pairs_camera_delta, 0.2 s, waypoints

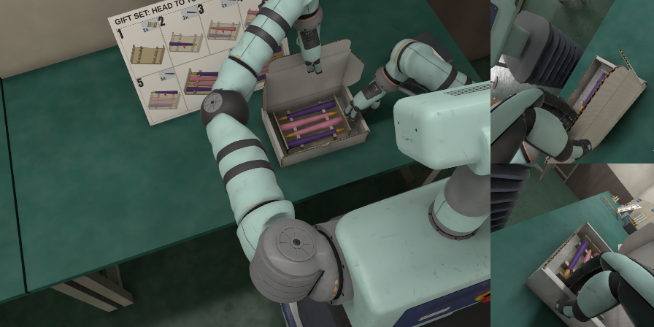R 293 -120 1163, 6 43 90, -95 30 -8, 16, tips 13 25 104, 17 53 105, 3 52 106. L 146 -241 1042, 14 2 99, -30 -95 6, 28, tips 13 -19 104, 18 -59 105, 4 -59 105. Base. Camera 1065, -5 -43 -90

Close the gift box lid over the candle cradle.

R: position x=+0 y=+0 z=+0 grip=-8 thumb thumb_x=+0 thumb_y=+3 thumb_z=+0 index index_x=+0 index_y=-5 index_z=+0 middle middle_x=+0 middle_y=-6 middle_z=+0 | L: position x=+0 y=+0 z=+0 grip=-7 thumb thumb_x=+0 thumb_y=-3 thumb_z=+0 index index_x=+0 index_y=+3 index_z=+0 middle middle_x=+0 middle_y=+4 middle_z=+0
